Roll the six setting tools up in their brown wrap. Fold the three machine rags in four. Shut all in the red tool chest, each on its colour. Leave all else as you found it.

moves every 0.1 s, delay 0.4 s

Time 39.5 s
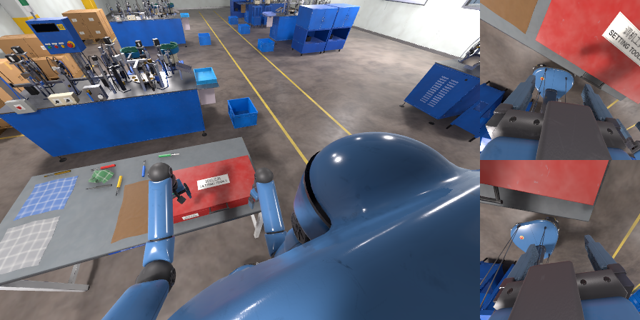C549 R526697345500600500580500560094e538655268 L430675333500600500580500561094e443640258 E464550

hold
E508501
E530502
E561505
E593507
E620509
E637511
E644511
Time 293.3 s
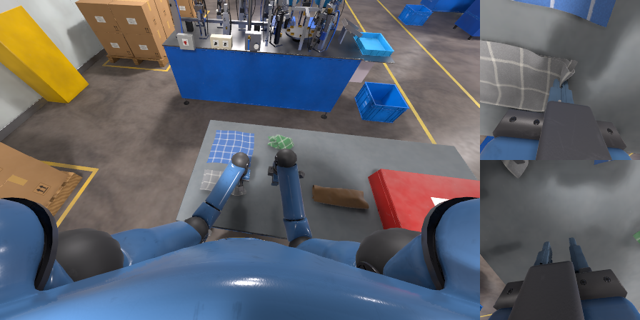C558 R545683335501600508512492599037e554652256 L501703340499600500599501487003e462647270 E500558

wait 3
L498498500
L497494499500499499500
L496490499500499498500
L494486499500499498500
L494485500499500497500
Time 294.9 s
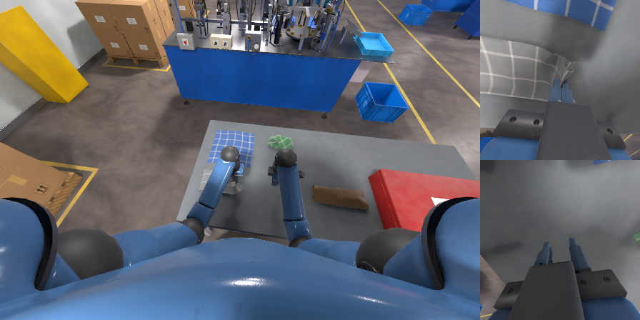C558 R545683335501600508512492599037e554652256 L495693340509600499599491489003e458648268 E500558

L488494501499500493500
L488494501499500492500
L487495501499500492500
L486496501499500492500
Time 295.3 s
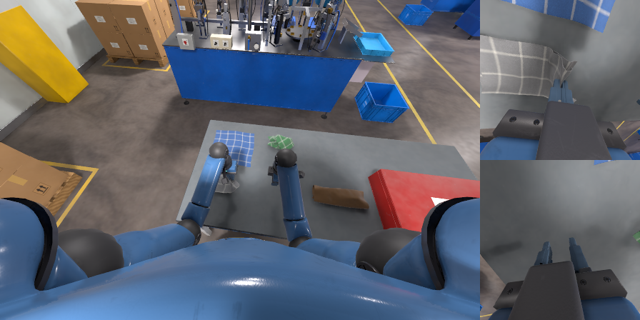C558 R545683335501600508512492599037e554652256 L490688341520598497597480489003e455649268 E500558

L487497501499500493500
L490498501499500495500
L494499501499500497500
L497499501500500498500
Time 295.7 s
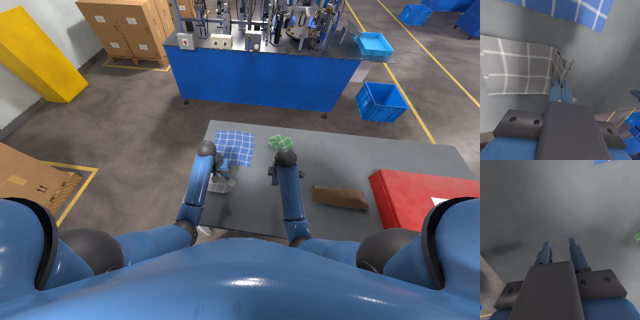C558 R545683335501600508512492599037e554652256 L485685341532595496594468489003e452649267 E500558

hold
hold
hold
hold
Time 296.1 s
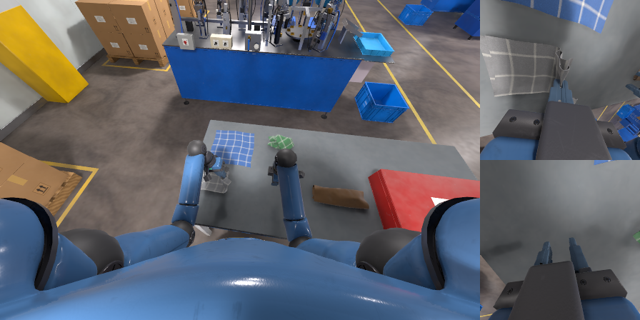C558 R545683335501600508512492599037e555652256 L480684342539592495591460489003e450649267 E500558

hold
L497500500499500498500
L493500501499500496500
L491500502499500494500
L489500502499500493500
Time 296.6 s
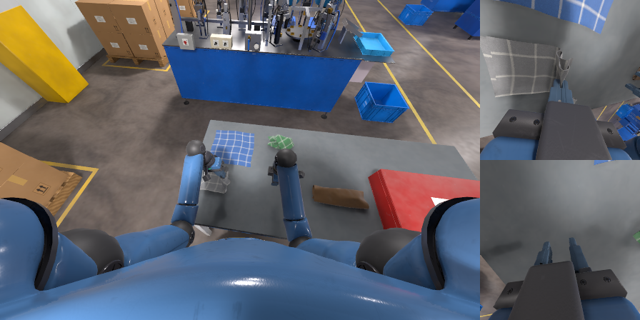C558 R545683335501600508512492599037e554652256 L480684342540592495591460489003e450649267 E500558

L488501502499500492500
L488502502499500492500
L488503502500500493500
L488503501500499493500
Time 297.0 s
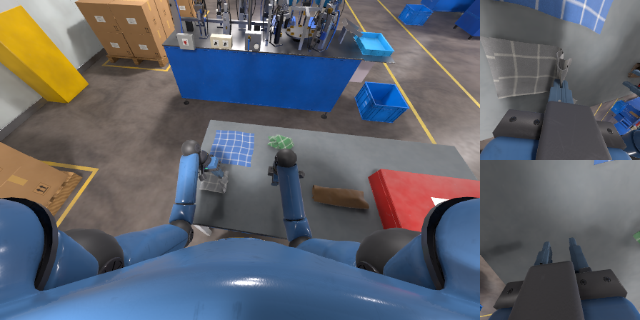C558 R545683335501600508512492599037e554652256 L477684342546589494588454490003e449649267 E500558

L489503501499499493500
L489504501499500493500
L490505501499501493500
L490506502499500493500
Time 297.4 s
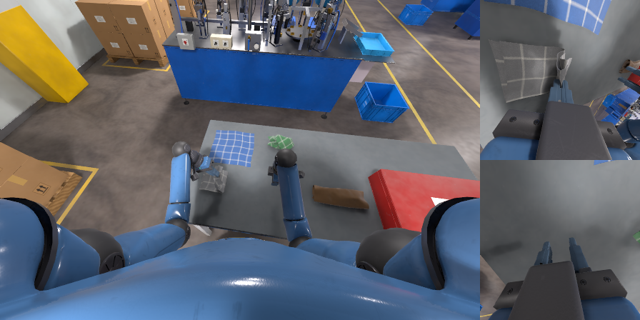C558 R545683335501600508512492599037e554652255 L471686343556582493582443490003e446649268 E500558

L490507502499500493500
L491508501499500493500
L491509501499500493500
L491509501499500493500
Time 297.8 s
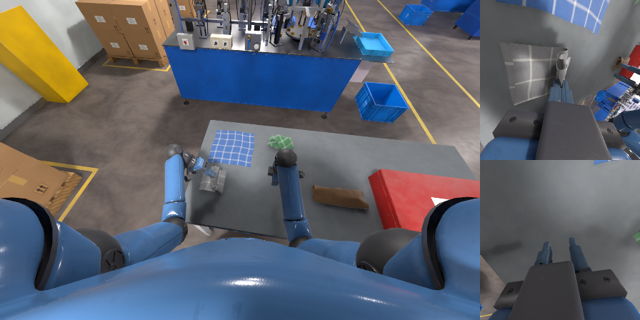C558 R545683335501600508512492599037e554652256 L467688344565576492575435491003e444649269 E500558

L491508501499500493500
L492508501499500493500
L493508501499500493500
L494508501499500494500
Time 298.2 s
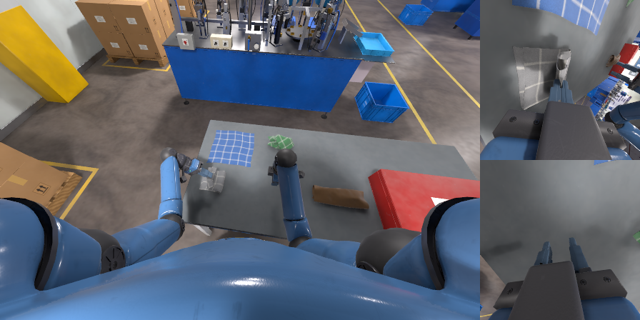C558 R545683335501600508512492599037e554652256 L462692344573568491567427492003e441648272 E500558

L495506501500500495500
L497503501500500497500
L498501500
L499500500
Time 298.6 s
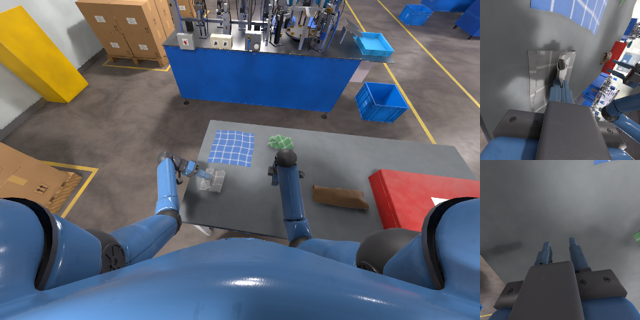C558 R545683335501600508512492599037e554652256 L459695345580559490559419494003e438646275 E500558

hold
L500500500500500499500
hold
L500499500
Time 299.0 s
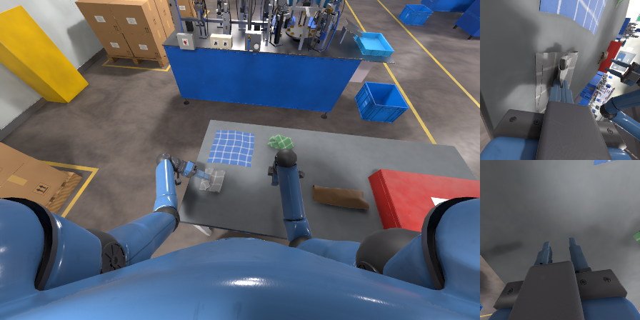C558 R545683335501600508512492599037e554652256 L458697345582556490556417494003e436645278 E500558

L500499500500500500519
hold
hold
hold
hold
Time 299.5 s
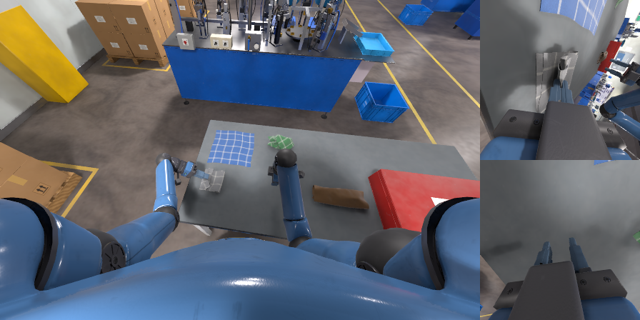C558 R545683335501600508512492599037e555652256 L458697345582556490555417494003e436645278 E500558

hold
hold
hold
L495495500
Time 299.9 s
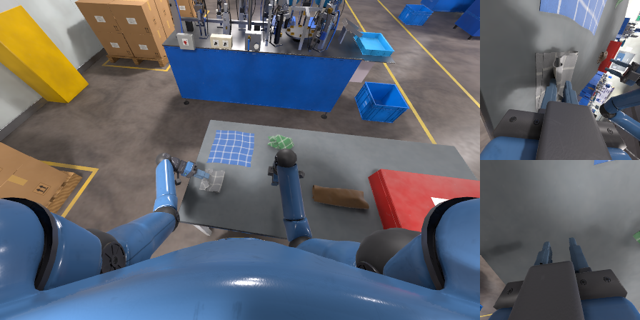C558 R545683335501600508512492599037e554652256 L458697345582556489555417494022e436645278 E500558

L488489501500499500506
L484485503501498501500
L483484504502497502508
L486487503501495503500
L491490502499494505500
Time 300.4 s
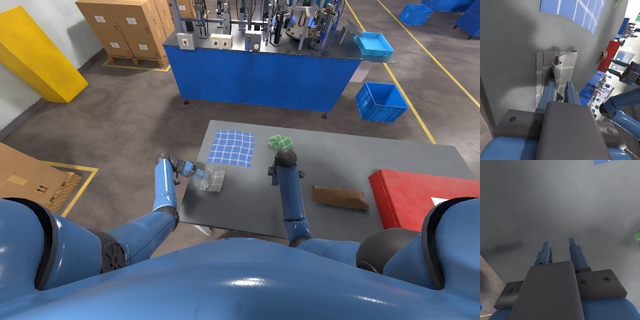C558 R545683335501600508512492599037e554652256 L456695345582556490555417494022e436645278 E500558

L494491503497493508500
L495492504496493510500
L495493505495493510500
L495494506495492510504
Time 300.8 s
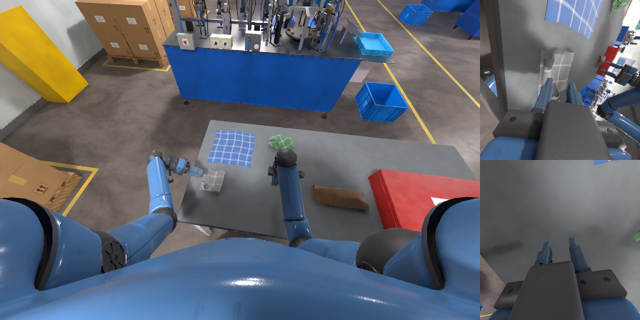C558 R545683335501600508512492599037e555652256 L449689347581559496559419496030e434645276 E500558

L496494507495492510500
L496495507495493509500
L496496507495493510500
L497497508495493510500
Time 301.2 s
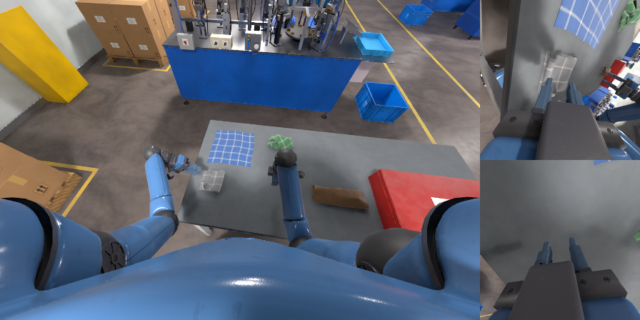C558 R545683335501600508512492599037e554652256 L447686349571570500570429509030e435646274 E500558

L498497508495494509500
L498499507495495508500
L499500506496496506500
L500500505498497504504
